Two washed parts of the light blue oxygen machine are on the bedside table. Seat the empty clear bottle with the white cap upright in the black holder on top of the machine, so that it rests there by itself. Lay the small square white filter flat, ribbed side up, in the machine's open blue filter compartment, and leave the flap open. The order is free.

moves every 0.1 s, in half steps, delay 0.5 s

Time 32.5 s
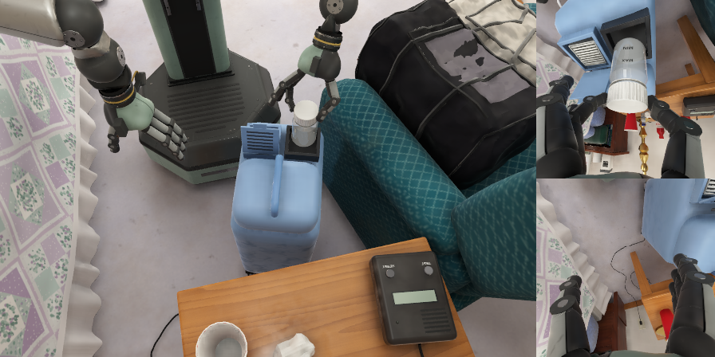C564 R432682359506599487600493496126t500425645i523574647m500574647r477574647e359585369 L518689387476583450590500457050t500537645i523422645m500469646r477422645e583597473

L498510502498502500500
L498522504
L498524504
L498522502
L498522502
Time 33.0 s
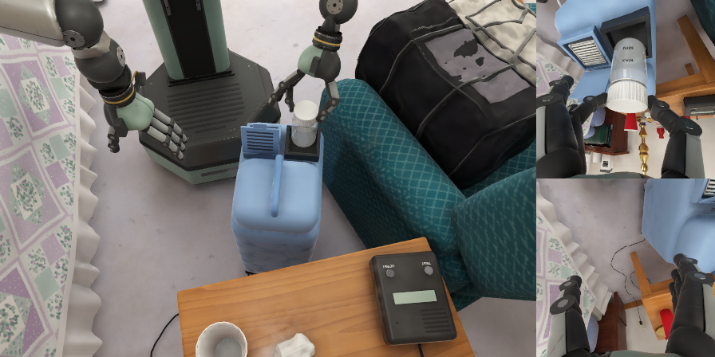C564 R432682359506599487600493496126t500425645i523574647m500574647r477574647e359585369 L518689386476583450590500457050t500537645i523422645m500469646r477422645e583597473

L498520502
L498518502
L498516502
L498508500
hold
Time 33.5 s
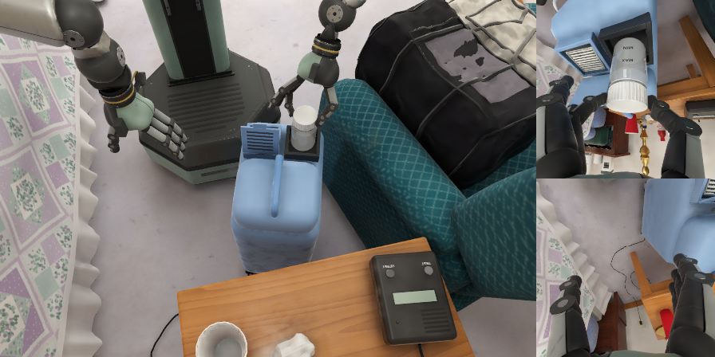C564 R432682359506599487600493496126t500425645i523574647m500574647r477574647e359585369 L518695387475583450590500456050t500537645i523422645m500469646r477422645e583599471

hold
L498502502t500493499m500511498
Lt500499500m500501500
L498502502t500501500m500499500
hold
L498502502t500501500m500499500
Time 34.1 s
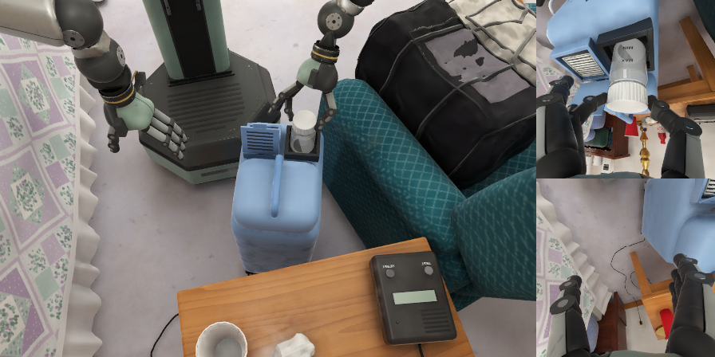C564 R432682359506599487600493496126t500425645i523574647m500574647r477574647e359585369 L518699387475582449590500456051t500538645i523422645m500469646r477422645e582600470

Lt500501500i500498499m500499500r500498499
Lt500505500i500495498m500494500r500495498
Lt500509500i500486492m500489500r500486493
Lt500511500i500484490m500487500r500484491
L498496502t500501500i500484490m500498500r500487491
L500486506t500501500i500488492m500498500r500488491
L503472510t500502500i500493494m500497500
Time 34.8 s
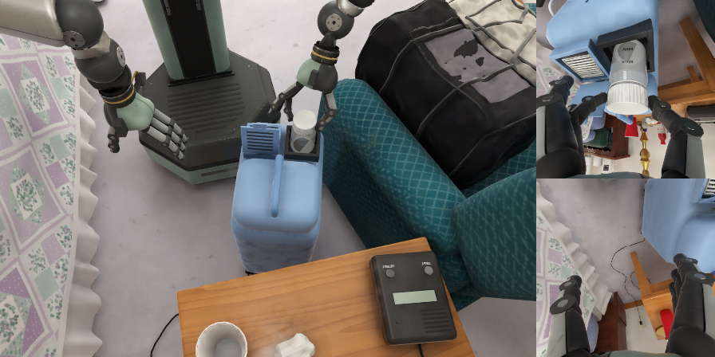C564 R432682359506599488600493496126t500425645i523574647m500574647r477574647e359586369 L518699387475583449590500456055t500540645i523422645m500467646r477422644e582600470

L507458515t500507500i500497497m500492500
L511446517504500498500t500502500i500498498m500498500r500497498
L516438521508498495500t500504500i500498498m500497500
L520432521511498493500
L520436519515500493500t500506500m500495500
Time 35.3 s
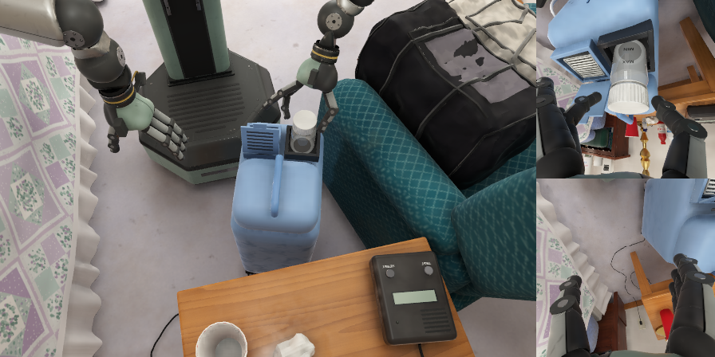C564 R432682359506599488600493496126t500425645i523574647m500574647r477574647e359585369 L518698387475583449590500456071t500547645i523401633m500458646r477404634e582600471

L519440515515500493500t500501500m500499500
L517454511511498493500t500504500i500497498m500496500
L511470507510498495500t500506500m500494500
L504484504t500510500i500496496m500490500
Li500497497m500491500
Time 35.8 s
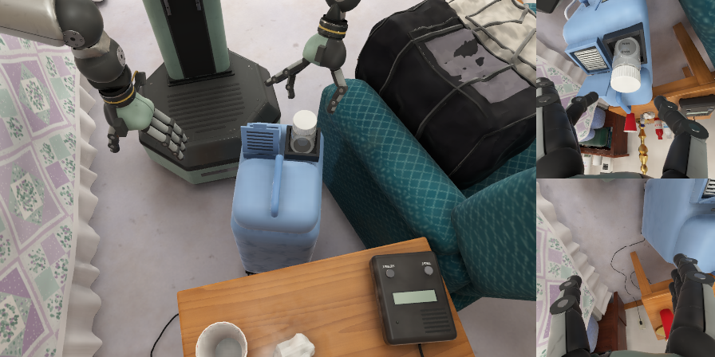C564 R432682359506599487600493496126t500425645i523574647m500574647r477574647e359586369 L522684392478586453590499456081t500552645i523402633m500452647r477397629e583596480

Lt500505500
Lt500501500
hold
hold
hold
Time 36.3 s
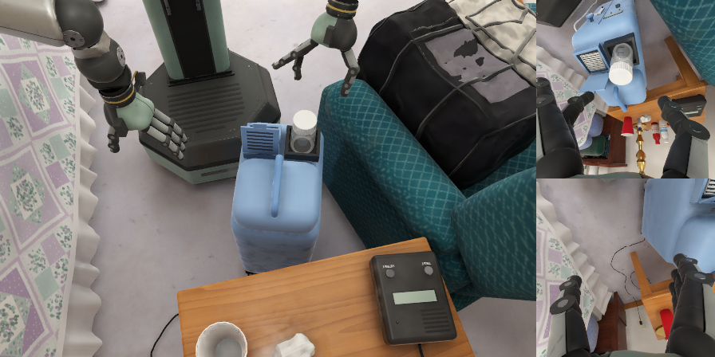C564 R432682359506599488600493496126t500425645i523574647m500574647r477574647e359586369 L526673395482591462590500457099t500560645i523399631m500443647r477398629e583593480

hold
hold
hold
hold
hold
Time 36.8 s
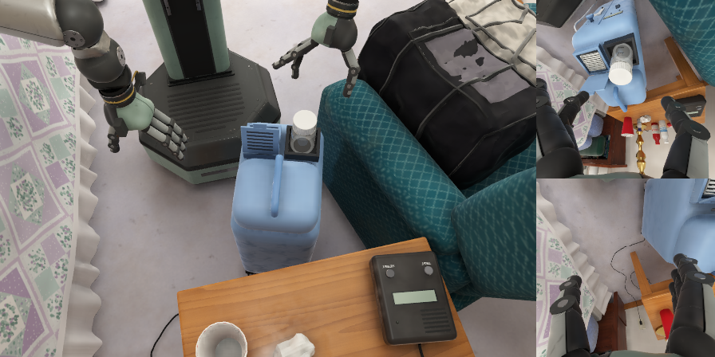C564 R432682359506599487600493496126t500425645i523574647m500574647r477574647e359585369 L526673395482591462590500457105t500562645i523398629m500439647r477398629e583593480

hold
hold
hold
hold
hold
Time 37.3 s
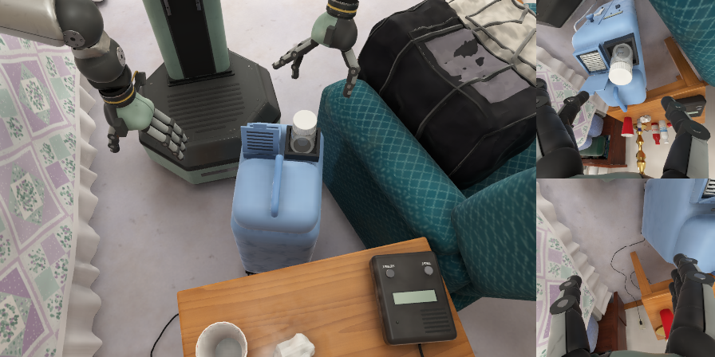C564 R432682359506599487600493496126t500425645i523574647m500574647r477574647e359585369 L526673395482591462590500457105t500562645i523398629m500439647r477398629e583593480

done
